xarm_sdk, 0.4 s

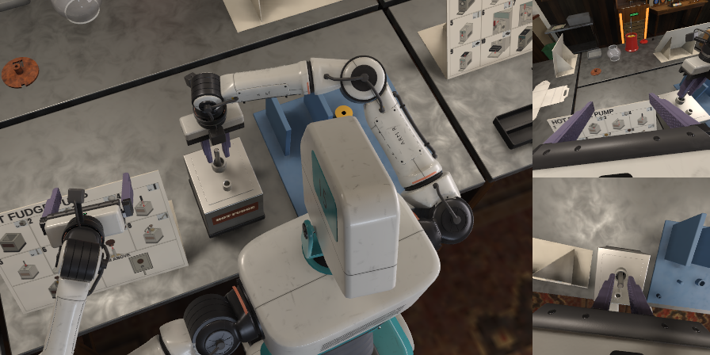R 451 75 227, 0 0 -100, -8 -100 0, 30. L 404 352 387, 78 -16 -61, -20 -98 0, 128. Base. Camera -189 240 1460, 39 -18 -90, -42 -91 -1
right.set_servo_cartesian([451.3, 74.7, 227.5, -179.8, 0.0, -4.3])
right.set_gripper_position(199)
left.set_servo_cartesian([404.3, 352.2, 386.6, 179.9, -52.4, -11.3])
left.set_gripper_position(850)
base.move(0.0, 0.0, 0.0)

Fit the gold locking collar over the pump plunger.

right.set_servo_cartesian([451.3, 66.8, 282.7, -179.8, 0.0, -5.8])
right.set_gripper_position(465)
left.set_servo_cartesian([404.1, 352.3, 386.7, 179.9, -52.4, -11.3])
base.move(0.1, 0.0, 0.0)
